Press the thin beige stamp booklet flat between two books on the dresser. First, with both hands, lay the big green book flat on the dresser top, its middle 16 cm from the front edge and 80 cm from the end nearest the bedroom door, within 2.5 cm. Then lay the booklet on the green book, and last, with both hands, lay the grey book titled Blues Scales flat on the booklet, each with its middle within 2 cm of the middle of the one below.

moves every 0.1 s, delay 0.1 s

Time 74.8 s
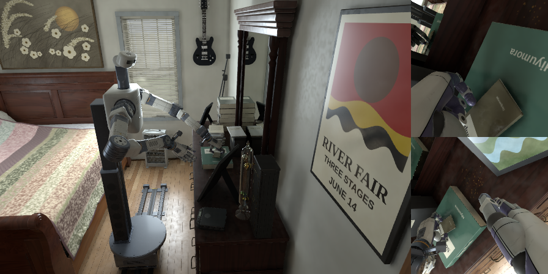C524 R467678616523517596559576472029t555604574i527643597m504653602r482645598l460623585e396630513 L520728682507595532403500522032t515486609i516422608m507455563r489457556l478459551e440659732

L496499499500483500500t500493499e503502487
L497499499500487500500e504500489
L499499499500492500500
L499500500500496500500
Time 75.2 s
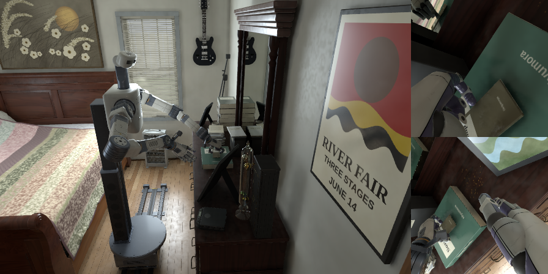C524 R467678616523517596559576472029t555604574i527643597m504653602r482645598l460623585e396630513 L518728681501595532400500501032t515486609i516423608m507455563r489457556l478459551e441660728

hold
hold
hold
L500502500501500500500
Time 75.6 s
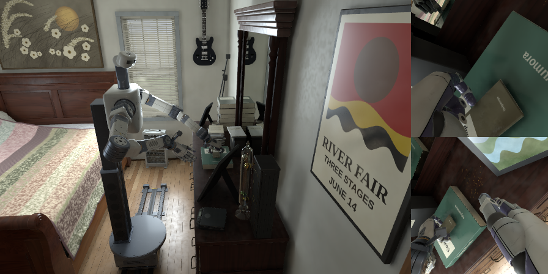C524 R467678616522517596559576472029t555604574i527643597m504653602r482645598l460623585e396630513 L518728681500595532400500499032t515486609i516423608m507455563r489457556l478459551e441660728

L500503499
L500504499
L500505500
L500506500500500501500
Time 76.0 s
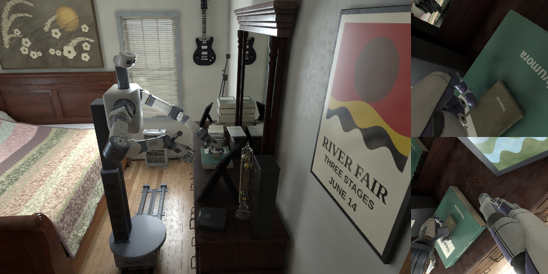C524 R467678616523517596559576472029t555604574i527643597m504653602r482645598l460623585e396630513 L518730682500594533400500499032t515486609i516423608m507455563r489457556l478459551e441661727

L500506500
L500506500500500500500
L500500500
hold
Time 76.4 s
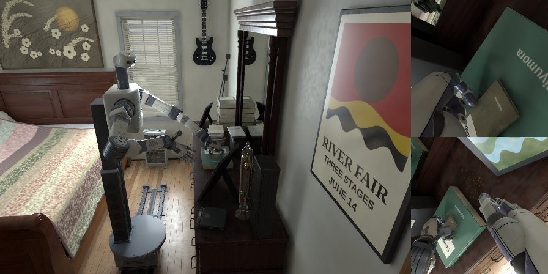C524 R467678616523517596559576472029t555604574i527643597m504653602r482645598l460623585e396630513 L518730681499594533400500499032t514486609i516422608m507455563r489457556l478459551e441661726

hold
hold
hold
hold
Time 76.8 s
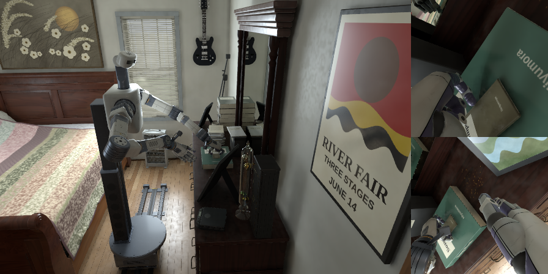C524 R467678616523517596559576472029t555604574i527643597m504653602r482645598l460623585e396630513 L518730681499594533400500499032t514486609i516423608m507455563r489457556l478459551e441661726

R501499501 L500499500t501495499i501505499
R503498501 L500498500t500498500i500502500
R506495503 L500495500t500501502i500499500
R510493504 L500492500t499503505i499497504
R515489507 L500487500t499504506i499496505
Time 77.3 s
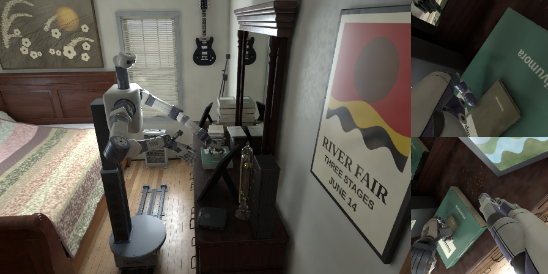C524 R469676617522517596559576472029t555604574i527643597m504653602r482645598l460623585e397631513 L518729681499594533400500499032t514486610i516422608m507455563r489457556l478459551e441661727

R520485510 L500483500t500502502i499495505m500501505r500500503l501502502
R525481512 L500478500t501501500m500502507r500502506l500502505
R528478514 L501474501499499500500m500502508r500501504l500501504
R529479514 L502472503497498500500i500500501m500500506r500502506l500499504
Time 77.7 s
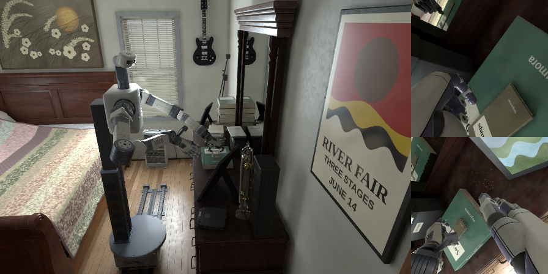C524 R478670621522517596559576472029t555604574i527643597m504653602r482645598l460623585e405638517 L518721681500594533400500499037t514489613i515417614m507457568r490458560l478461554e442658730

R529480514 L503472505495497501500m499499504l501500504e504487511
R526483512 L504473507492495501500m499499503l501501504
R523487511 L506474509489493501500r500500502
R521491510 L507475511486491502500m500500501
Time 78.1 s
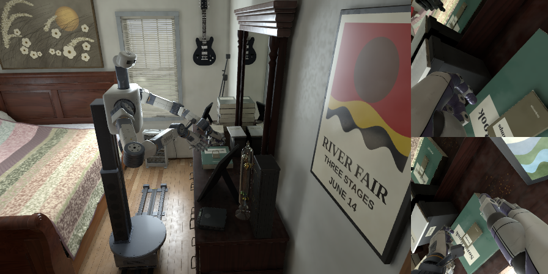C524 R489662627522517596559576472029t555604574i527643597m504653602r482645598l460623585e415644523 L520709683497597524400499493037t515489613i515417614m506456573r490460565l479461559e443654735

R520492510 L508476513485490502500r500500501
R519493509499501500500 L508477513485490502500
R519494509 L508477513484490502500
R519494509 L509477513484489501500
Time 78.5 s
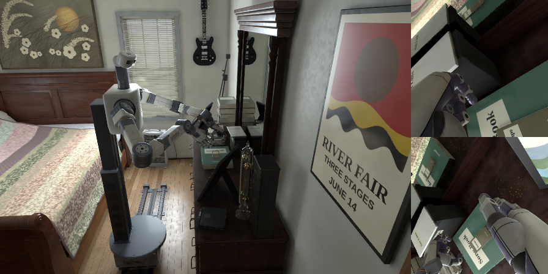C524 R497659631523518596559576472029t555604574i527643597m504653602r482645598l460623585e423647528 L522700687493600502402493480037t515489613i515417614m506456574r490460566l479461559e441652740

R519493509 L508478513484489501500
R519493509 L508478513485490502500
R519493509 L508478513485490502500
R519494509 L508478513484490502500e497494511
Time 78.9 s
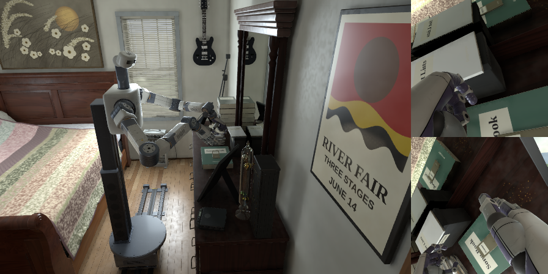C524 R506656634523518596559576471029t555604574i527643597m504653602r482645598l460623585e430648534 L526690692492597478407485468037t515489613i515417614m506456574r490460566l479461559e440650745

R518494508 L507479514484490501500
R518493509500501500500 L507478514484489501500
R518493509499501500500 L507479513485490502500
R519493509 L507478512485490502500
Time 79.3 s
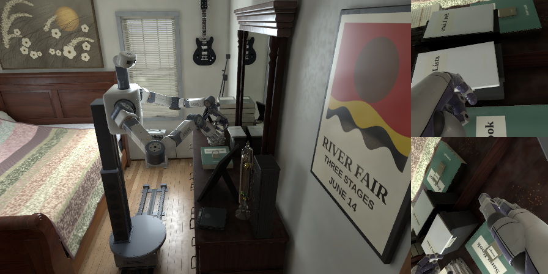C524 R513653638523518595559576471029t555604574i527643597m504653602r482645598l460623585e436648540 L529681697495589455413474458037t515489613i515417614m506456574r490460566l479461559e438649749

R519493509 L507478512484490501500
R519493509 L507479513484490501500
R519493509 L507480513484489502500
R519493509 L507479512484489502500
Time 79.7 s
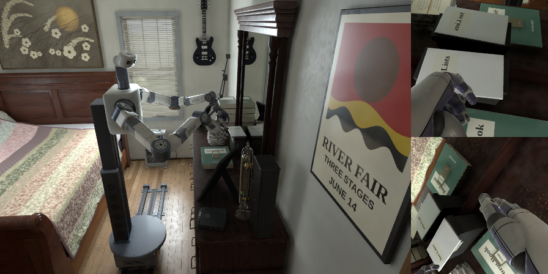C524 R522650642523519595559575470029t555604574i527643597m504653602r482645598l460623585e443647546 L533670702502575434421461453037t515489613i515417614m506456574r490460566l479461559e437648751

R519494509 L507479512485490501500
R518494508499501500500 L507479512485490501500
R518493508 L506480512485490502500
R519493509 L506480512484490502500
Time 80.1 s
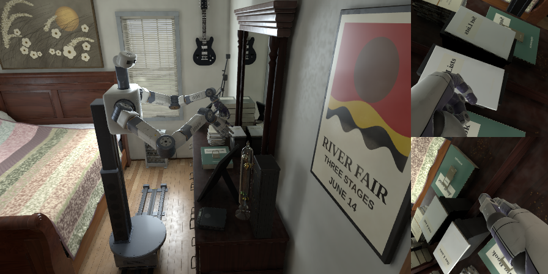C524 R529648645524520595558575470029t555604574i527643597m504653602r482645598l460623585e448646553 L536662706510561421428450452037t515489613i515417614m506456574r490460566l479461559e436648752

R519493510 L506479512484490501500
R519494509 L507480512484489501500
R518493508 L507480511485490502500
R518494508500501499500 L506480510485490502500e498497504
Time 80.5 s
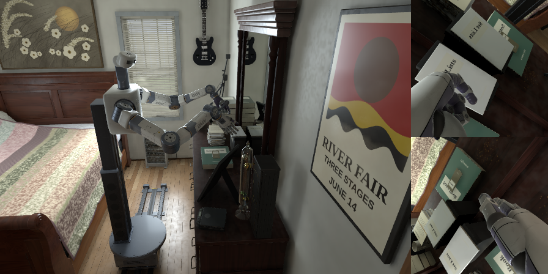C524 R538645650524520595558575469029t555604574i527643597m504653602r482645598l460623585e453643560 L539651711523540411438436455037t515489613i515417614m506456574r490460566l479461559e436648753

R517493508 L506481509486491501500
R514495507 L505484508488492501500
R511495506 L504488506490493501500
R508497504 L502491504493495500500
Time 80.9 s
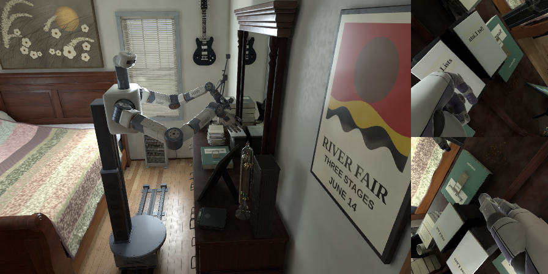C524 R544642652525520595559575469029t555604574i527643597m504653602r482645598l460623585e456641565 L542644714532526409444428460037t515489613i515417614m506456574r490460566l479461559e435647754

R506498502 L501494503496497500500
L501497501498499500500
hold
hold
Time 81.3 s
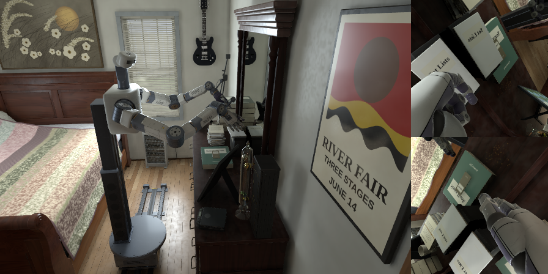C524 R546642653525520595559575469029t555604574i527643597m504653602r482645598l460623585e457640567 L542642715536520409445425462037t515489613i515417614m506456574r490460566l479461559e435648754

hold
Lt505498501i500497501m500500501
Lt529484503i501485502m500501515r500501507l500500502
Lt549463495i504461498m498471546r499493532l500500514
Lt551443479i506452489m497419545r495453553l492478540
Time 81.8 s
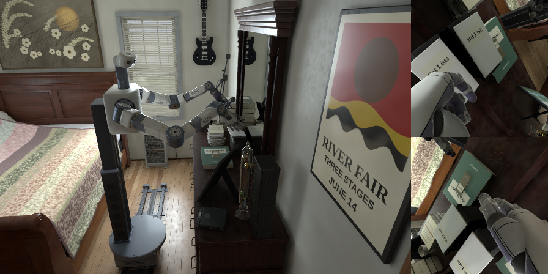C524 R546642653525520595559575469029t555604574i527643597m504653602r482645598l460623585e457640567 L542642715536520409445425462033t542476616i516400617m506456593r490461576l479462563e435648754

Lt528433465i508461484m499398515r493408534l483436537
Lt495438462i508477484m501421487r494408503l481422513
Lt486462475i506489490l485440489
Lt484481488m500489491r500481487l497475486
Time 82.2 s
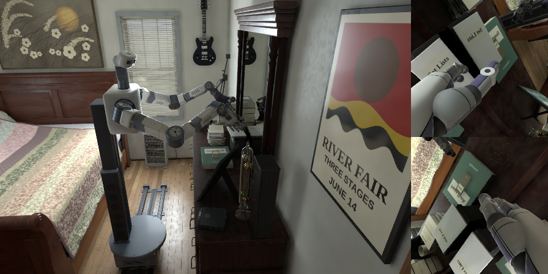C524 R546642653525520595559575469029t555604574i527643597m504653602r482645598l460623585e457640567 L542642715536520409445426462031t565402575i526359599m504353609r483365606l460388594e435648754

Lt491494498m500493493r500492493l501492493
Lt494497500r500495495l501496496 B500501500
Lr499495495l500496497 B500506500
Lt498500502 B501513500
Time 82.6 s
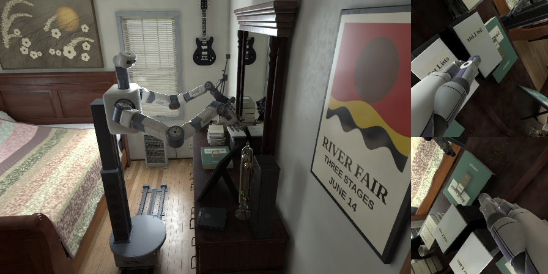C524 R546642654525520595559575469029t555604574i527643597m504653602r482645598l460623585e457640568 L542642715536521409445426462029t556395573i527357597m504347602r483357599l460378586e435648755

R500500502499500500500 Lt500501501l500499499 B501519499
Ll500499499 B501526499
Lt499500500 B501532499
Ll500500499 B501538499
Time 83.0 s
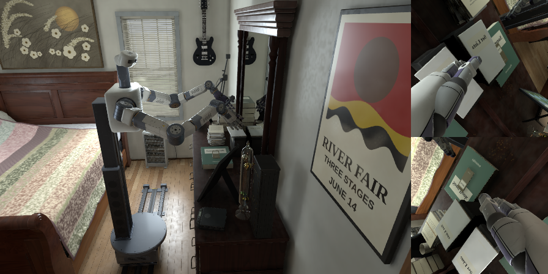C524 R546642664525520595559575468029t555604574i527643597m504653602r482645598l460623585e456640578 L542642726535520409445426462030t556397574i527357597m504346602r482355597l460376585e435648766

Lt497499500l500500499 B502543498
Lt501500500l500500499 B502548498
Lt501500500l500499500 B501553498
Ll500500501 B501558498
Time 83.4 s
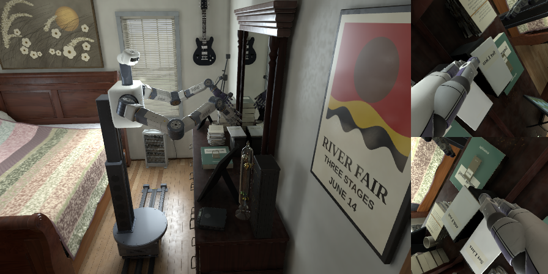C524 R545642684526520595558575468029t555604574i527643597m504653602r482645598l460623585e455640598 L542642745535521409445426462029t556396574i527357597m504346602r482355597l460376584e434648786

B502561498
Lt501501500 B502564498
Ll500499499 B501567498
Lt499500500 B501568498
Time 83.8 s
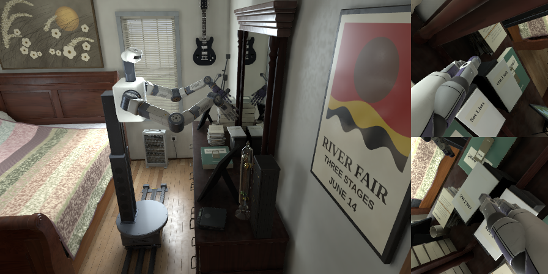C524 R543642711526520594558575468029t555604574i527643597m504653602r482645598l460623585e453640626 L541642773534520408445425463030t556396574i527357597m504346602r482355597l460377585e434648814

Lt499500500 B502570498
B502571497
B501572497
B501573497
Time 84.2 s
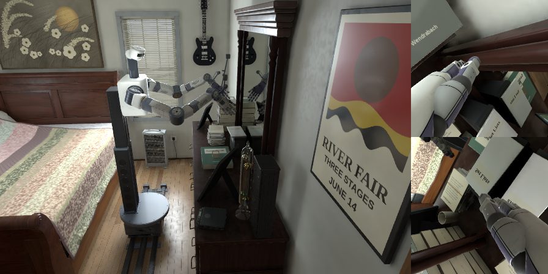C524 R542642741527520594558575467029t555604574i527643597m504653602r482645598l460623585e451640657 L540642803534520408444425463030t555396574i527357597m504346602r482355597l460376584e433648845

B501571498
B501570498
B501567498
B500565498
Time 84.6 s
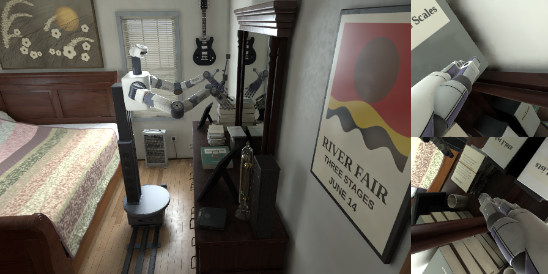C524 R540642771528520594558574467029t555604574i527643597m504653602r482645598l460623585e449640687 L539642833533520408444425464030t555396574i527357597m504346602r482355597l460376584e432648875

B500561498
B501559498
B500555498
B500549498
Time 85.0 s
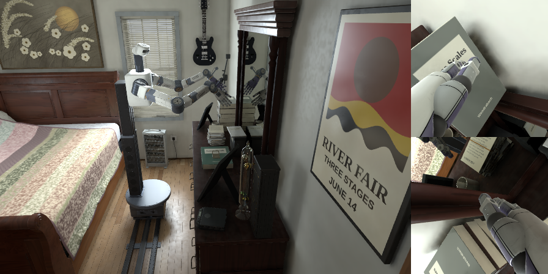C524 R539642796528520594558574466029t555604574i527643597m504653602r482645598l460623585e447640712 L538642857532520408444425464030t555396574i527357597m504346602r482355597l460376584e432648900

B500544498
B500538499
B500532499
B499527499
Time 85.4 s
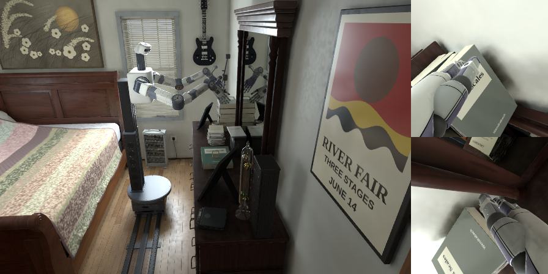C524 R538642812529521594557574466029t555604574i527643597m504653602r482645598l460623585e446640729 L537642874532520407444425464030t555396574i527357597m504346602r482355597l460376584e431648917

B500521499
B501515500
B500508500
hold
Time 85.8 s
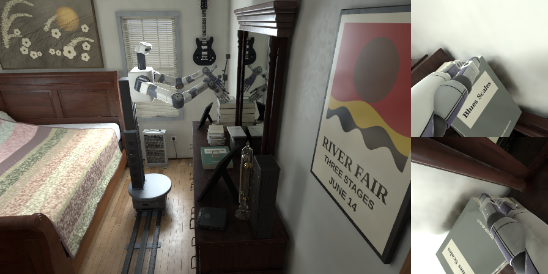C524 R538642819529521594557574466029t555604574i527643597m504653602r482645598l460623585e446640736 L537642881532520407444425464030t555396574i527357597m504346602r482355597l460376584e431648924

hold
hold
hold
hold
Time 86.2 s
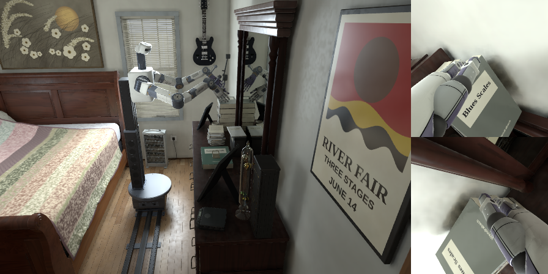C524 R538642818529520594557575466029t555604574i527643597m504653602r482645598l460623585e446640736 L537642880532520407444426464030t555396574i527357597m504346602r482355597l460376584e431648924

L500501502
hold
hold
hold
